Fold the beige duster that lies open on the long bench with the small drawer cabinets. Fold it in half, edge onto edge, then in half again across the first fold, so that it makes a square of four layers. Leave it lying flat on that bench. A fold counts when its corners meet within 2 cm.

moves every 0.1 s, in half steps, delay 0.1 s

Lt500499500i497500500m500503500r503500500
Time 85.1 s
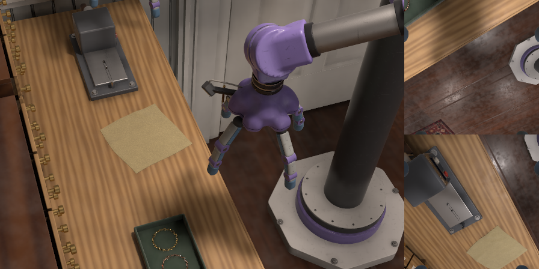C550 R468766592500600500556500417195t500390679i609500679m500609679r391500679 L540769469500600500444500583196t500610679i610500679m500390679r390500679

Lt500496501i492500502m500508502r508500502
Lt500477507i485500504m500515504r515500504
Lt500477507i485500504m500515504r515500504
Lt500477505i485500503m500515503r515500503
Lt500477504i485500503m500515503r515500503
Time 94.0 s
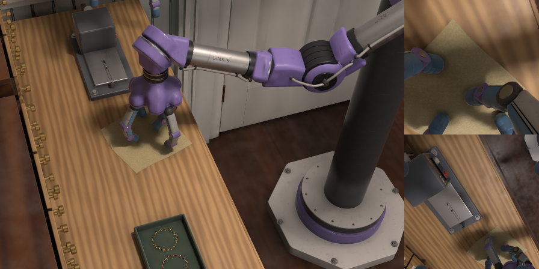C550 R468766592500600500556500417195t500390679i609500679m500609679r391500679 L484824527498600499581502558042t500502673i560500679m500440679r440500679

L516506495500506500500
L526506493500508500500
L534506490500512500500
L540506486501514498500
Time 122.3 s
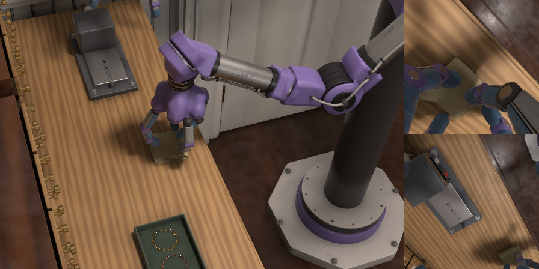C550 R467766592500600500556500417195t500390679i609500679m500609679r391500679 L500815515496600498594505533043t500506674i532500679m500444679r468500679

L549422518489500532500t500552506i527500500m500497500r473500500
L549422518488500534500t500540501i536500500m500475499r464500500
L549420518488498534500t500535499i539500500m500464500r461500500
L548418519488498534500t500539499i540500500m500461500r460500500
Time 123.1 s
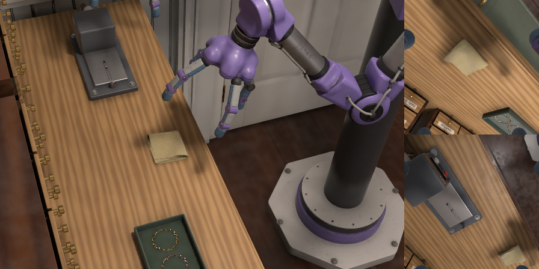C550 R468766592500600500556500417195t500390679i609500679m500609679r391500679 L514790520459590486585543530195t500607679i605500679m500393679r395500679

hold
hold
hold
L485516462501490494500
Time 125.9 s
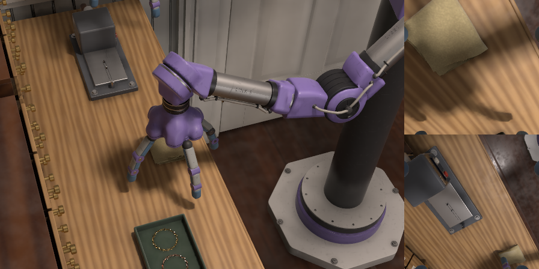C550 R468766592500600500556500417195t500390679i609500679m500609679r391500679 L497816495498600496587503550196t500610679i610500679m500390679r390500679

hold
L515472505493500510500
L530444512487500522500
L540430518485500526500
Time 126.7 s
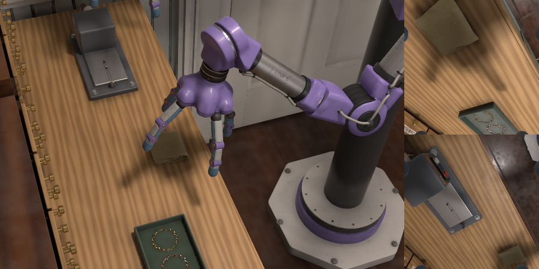C550 R468766592500600500556500417195t500390679i609500679m500609679r391500679 L508795499471593480581535546196t500610679i610500679m500390679r390500679

L533438514487500522500
L522460509491500513500
L508486502497500505500
hold
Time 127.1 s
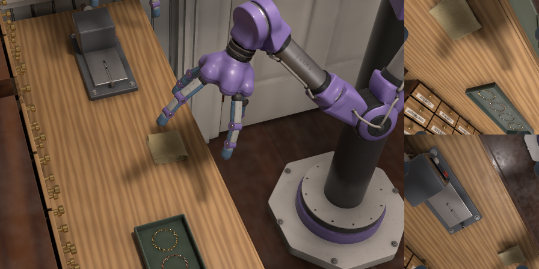C550 R468766592500600500556500417195t500390679i609500679m500609679r391500679 L512786501460588474576548543196t500610679i610500679m500390679r390500679

hold
hold
hold
hold
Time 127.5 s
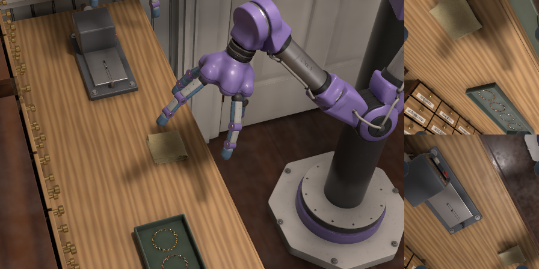C550 R468766592500600500556500417195t500390679i609500679m500609679r391500679 L512787500460588474577547544196t500610679i610500679m500390679r390500679

hold
hold
hold
hold
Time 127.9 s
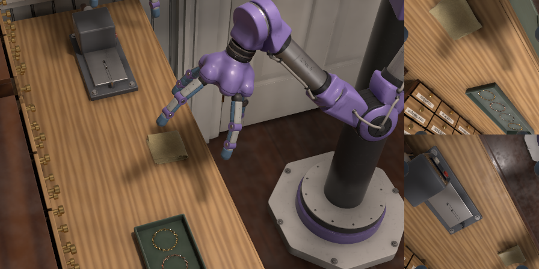C550 R468766592500600500556500417195t500390679i609500679m500609679r391500679 L512787500460588474577547544196t500610679i610500679m500390679r390500679

done
